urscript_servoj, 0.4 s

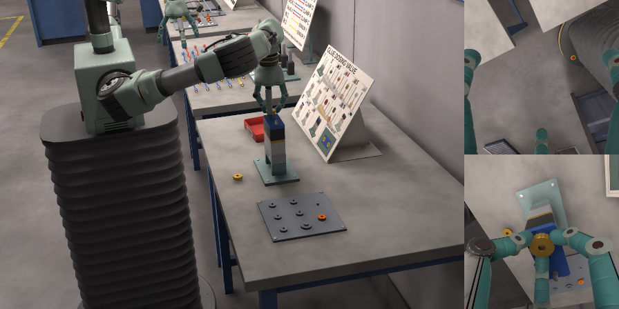R joints 116 34 -108 101 -101 101 -95, 488 -164 199, 0 0 -100, 60 -80 0, 23, tips 0 -19 146, 18 9 146, -16 10 145. L joints -3 125 28 123 -82 106 -82, 304 337 323, 0 0 -100, 0 -100 0, 142, tips 0 82 147, 71 -41 147, -71 -41 147. Torso joints 355. Base. Camera 21 -1684 864, 19 87 -45, 97 -25 -7
servoj([2.0161, 0.5967, -1.8802, 1.7662, -1.7638, 1.7548, -1.6663]) # right
rq_move(214) # right
set_thumb([0.000, -0.019, 0.146]) # right
set_index([0.018, 0.009, 0.146]) # right
set_middle([-0.016, 0.010, 0.145]) # right
servoj([-0.0529, 2.1884, 0.4869, 2.1456, -1.4305, 1.8586, -1.4225]) # left
rq_move(0) # left
set_thumb([0.000, 0.082, 0.147]) # left
set_index([0.071, -0.041, 0.147]) # left
set_middle([-0.071, -0.041, 0.147]) # left
set_torso([0.355])
set_base([0.000, 0.000, 0.0000])

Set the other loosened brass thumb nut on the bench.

servoj([2.0483, 0.5858, -1.9255, 1.7648, -1.7251, 1.7171, -2.6129]) # right
rq_move(240) # right
set_thumb([0.000, -0.002, 0.137]) # right
set_index([-0.005, -0.002, 0.132]) # right
set_middle([0.004, -0.002, 0.132]) # right
set_base([0.000, 0.000, 0.0001])
